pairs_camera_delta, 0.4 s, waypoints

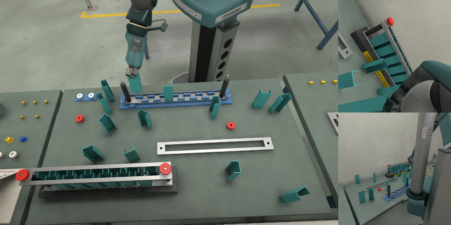R -132 -134 683, -34 47 81, -1 86 -51, 0, tips 16 40 124, 16 53 126, 6 45 64. Base. Camera 773, -4 -50 -86

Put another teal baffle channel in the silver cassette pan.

position x=+12 y=-20 z=+30 rotation rx=+0.7 ry=+0.5 rz=+0.3 thumb thumb_x=+0 thumb_y=+8 thumb_z=-3 index index_x=+1 index_y=-7 index_z=-3 middle middle_x=+0 middle_y=+0 middle_z=+0 | base forward=+0 left=+0 turn_left=+0.0
